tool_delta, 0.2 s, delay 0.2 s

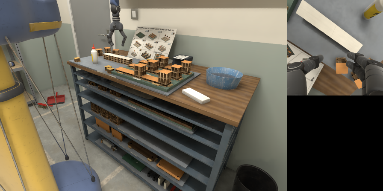R -223 248 1435, -1 100 -2, -99 -1 11, 70, tips 0 -47 177, 15 46 178, -15 45 178. Base. Camera 1267, 0 46 89, 100 -1 0

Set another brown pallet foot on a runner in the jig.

R430537513500499492501t500500500i500500500m500500500 B500500499
